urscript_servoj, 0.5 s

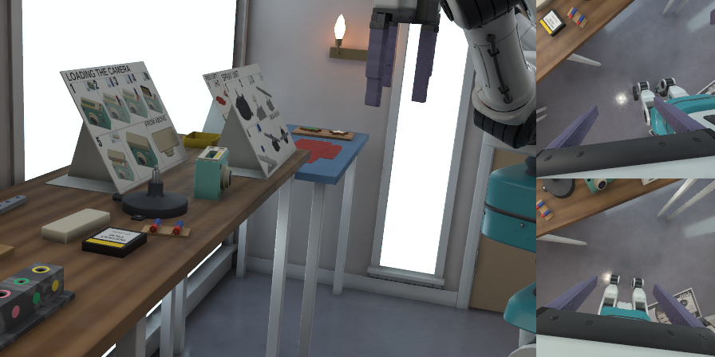R joints 119 2 -76 77 -64 109 -97, 370 43 311, 0 0 -100, 0 -100 0, 128. L joints 19 123 27 125 -35 104 -135, 219 301 308, 0 0 -100, 0 -100 0, 128. Torso joints 343. Base. Camera -366 1238 430, 65 -71 -25, -72 -69 8
servoj([2.0750, 0.0356, -1.3246, 1.3453, -1.1101, 1.9091, -1.6881]) # right
rq_move(0) # right
servoj([0.3378, 2.1415, 0.4748, 2.1881, -0.6083, 1.8144, -2.3527]) # left
rq_move(0) # left
set_torso([0.343])
set_base([0.000, 0.000, 0.0000])

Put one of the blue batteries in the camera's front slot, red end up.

servoj([0.3536, 2.1131, 0.4453, 2.1478, -0.6286, 1.8077, -2.3189]) # left
